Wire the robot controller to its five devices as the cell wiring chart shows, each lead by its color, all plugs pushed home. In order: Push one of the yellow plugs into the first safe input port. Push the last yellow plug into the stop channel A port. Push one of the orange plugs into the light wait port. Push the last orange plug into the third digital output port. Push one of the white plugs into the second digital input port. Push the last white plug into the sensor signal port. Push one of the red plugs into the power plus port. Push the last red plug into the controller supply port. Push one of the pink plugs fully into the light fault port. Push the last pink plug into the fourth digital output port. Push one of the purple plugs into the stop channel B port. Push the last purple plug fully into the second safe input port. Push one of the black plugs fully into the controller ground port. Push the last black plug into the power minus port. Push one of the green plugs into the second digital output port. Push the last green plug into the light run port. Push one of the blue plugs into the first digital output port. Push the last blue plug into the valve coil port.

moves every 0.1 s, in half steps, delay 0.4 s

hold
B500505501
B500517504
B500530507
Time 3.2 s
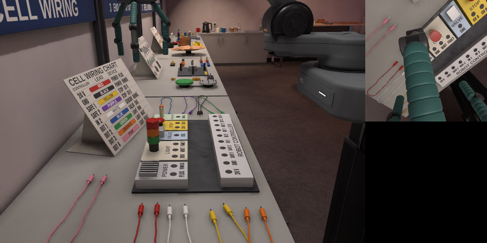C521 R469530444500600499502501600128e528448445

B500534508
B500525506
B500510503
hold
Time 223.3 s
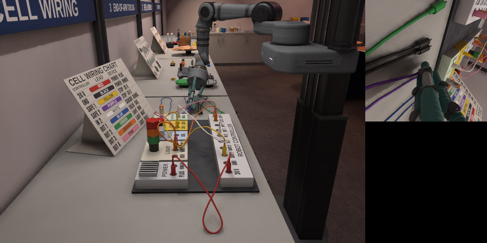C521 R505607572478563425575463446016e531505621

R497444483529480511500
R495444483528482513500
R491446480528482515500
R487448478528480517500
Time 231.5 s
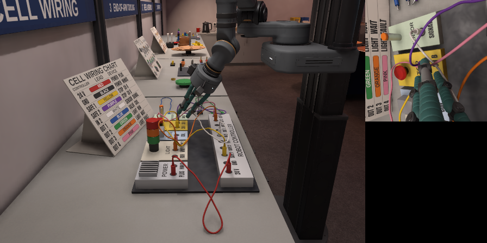C521 R498594512454583530580526553028e536474496

R486522510
R489518506
R491512503
hold
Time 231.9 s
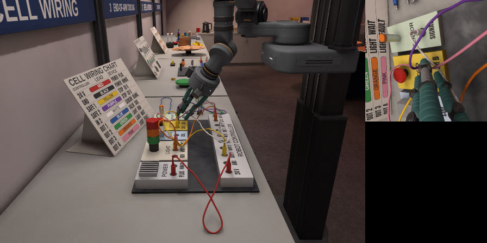C521 R496597513454584529581526553028e534476498

hold
hold
R500500500500500500486
hold
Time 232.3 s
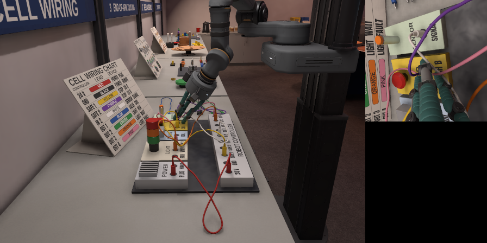C521 R493601515453584528580527553028e531480499

hold
hold
R500502500500500500483
hold
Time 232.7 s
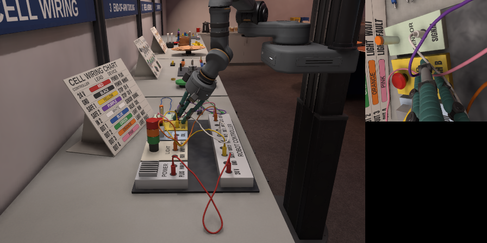C521 R493601515453584528580527553026e531480499

R502502500
hold
hold
hold
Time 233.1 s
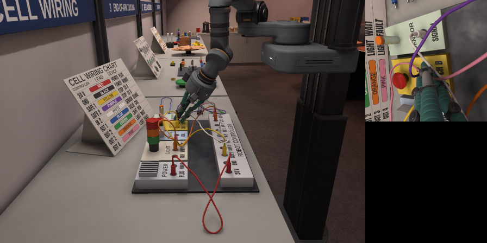C521 R493601515453584528580528553016e531480500

R502506500
R502512500
R502516498
R502518498
hold
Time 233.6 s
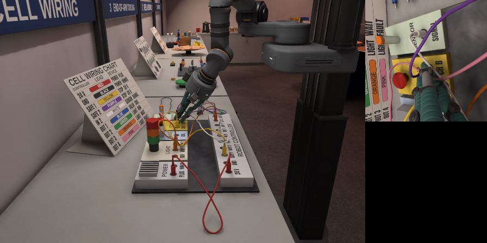C521 R493601515453583528580528553016e532481500

R500516500
hold
hold
R500504500
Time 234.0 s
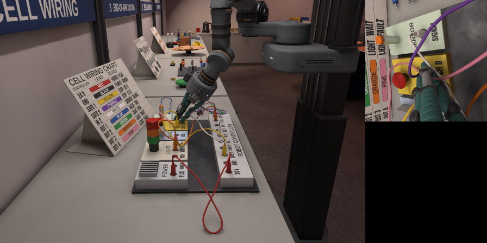C521 R493601515451583529580529553016e532482498

R500496500
R500494500
hold
hold
R502496500500500500512
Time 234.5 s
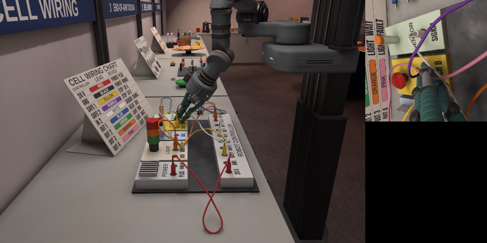C521 R493601515452583528580528553016e532481499

hold
R502496500
hold
hold
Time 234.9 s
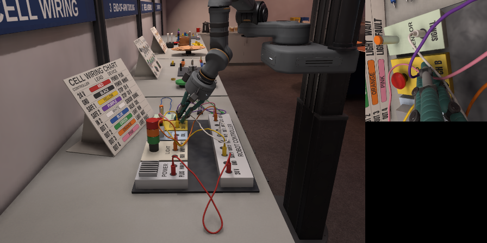C521 R493601515454584528581527553016e531480500

hold
R504494499
R509484493
R516470490e520470501
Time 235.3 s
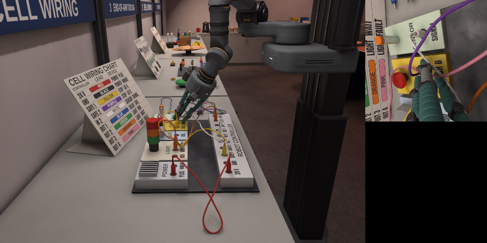C521 R493600515454584528581527552028e531480500

R520454489e528456504
R521440493494502499500
R517430495484506499500
R510430504478514498500
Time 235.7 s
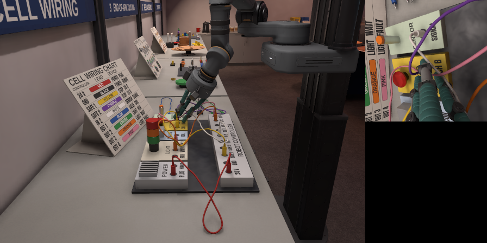C521 R494599514454584528581527553028e532478500

R502442511474520498500
R496456514474524498500
R491464517474524498500
R492470523474526498500
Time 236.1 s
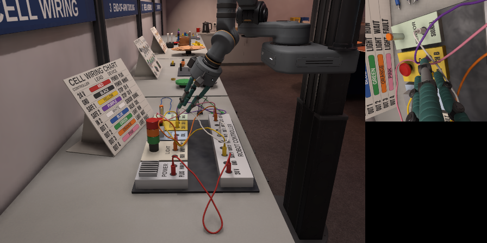C521 R499586512454586523581530550028e538465506

R493476531476526496500
R494482536479526495500
R494488538479528495500
R496492540479528495500
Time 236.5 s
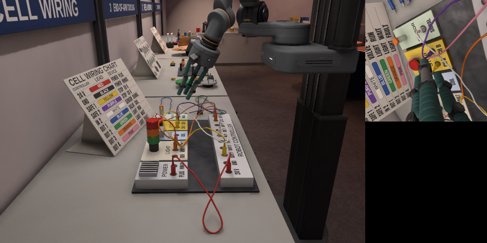C521 R498574515459590511589538526028e541451525

R499494542479528495500
R501498543479528495500
R501498543479528495500
R501498545481528493500
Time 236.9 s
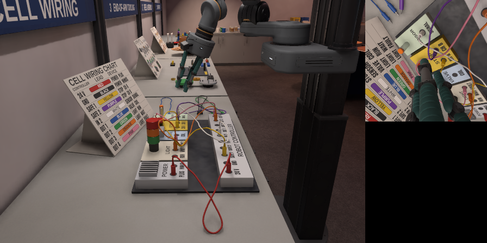C521 R497571522463593504593537503028e542448536

R501500545481528493500
R501500545481528495500
R503500545478528496500
R503498545478528496500
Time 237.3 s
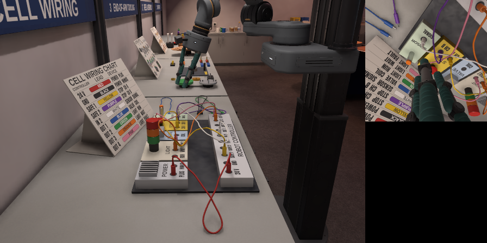C521 R497570531467594496592531477028e543447548

R501498545480528497500
R497502542480528499500
R497506542478528498500
R502510541478528496500
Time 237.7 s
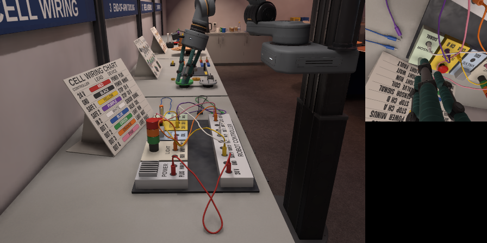C521 R497569541470595489586522453028e545447559

R504518539478528496500
R504528535479528495500
R507534532479528495500
R507540530479528495500
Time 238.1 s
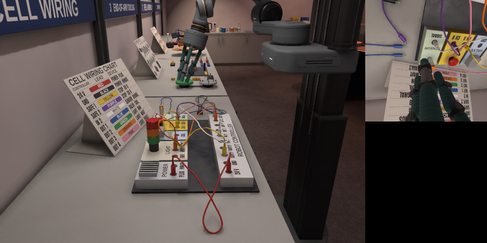C521 R496570551468593480574511433028e548449570

R506542525478526496500
R505546519478526496500
R503550517478526498500
R500552514478528500500
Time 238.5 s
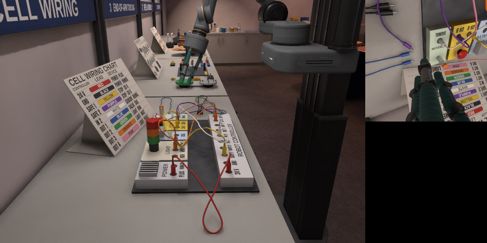C521 R497576559466590472557496418028e547455579

R500554514479528503500
R500558512483526505500
R503558509487522508500
R503550505491514509500e492562515
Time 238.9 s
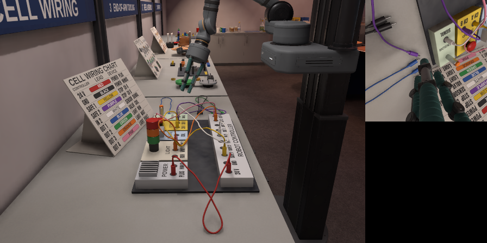C521 R498586564462586464539480410028e544467588

R501538504497506508500
R502524502
R502508500
R500500500500502500500
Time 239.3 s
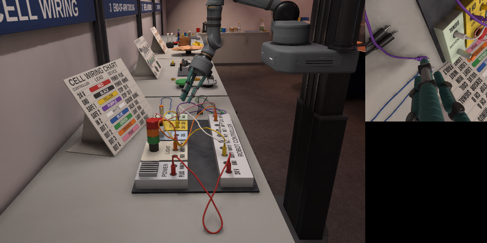C521 R498599566452579461522468408028e543482593

R500500500
hold
R498502498500498502500
R493504495497498506500
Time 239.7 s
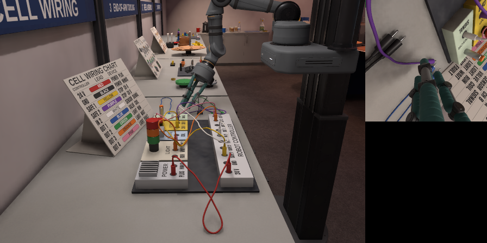C521 R498604567449577461521468408028e542489595

R485510490492498509500
R478516484490498513500e482544513
R473520481487498516500
R469522479485498520500
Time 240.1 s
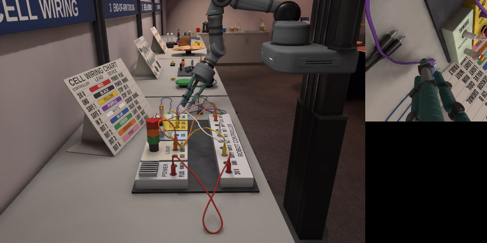C521 R498604567448576461521468408028e542489594

R474518484485498518500
R482514489490498515500
R487514492494498509500
R496516497497500504500
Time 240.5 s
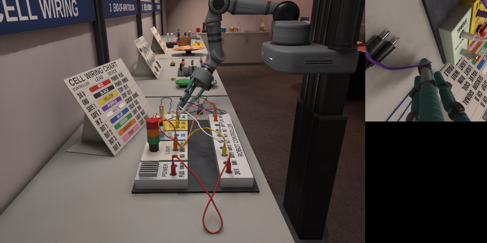C521 R494608564442568455526463411028e539498596

R500512500
hold
R500510498500500498490
R500512498500500498490
